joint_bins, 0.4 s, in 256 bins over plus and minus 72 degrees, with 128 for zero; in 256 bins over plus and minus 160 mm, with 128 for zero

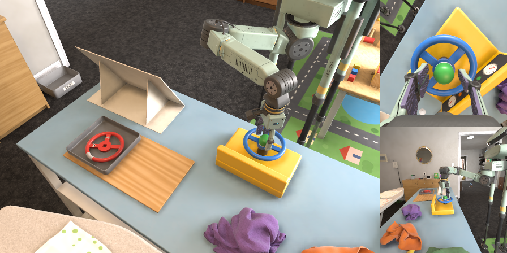R joints 39 103 -81 114 -74 93 118, 633 151 121, 0 0 -100, 65 76 0, 62. Torso joints 615. Base. Camera 1266 413 890, -48 -48 -74, -69 72 -2

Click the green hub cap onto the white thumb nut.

129 133 135 126 136 133 128 132 128 128 128 128
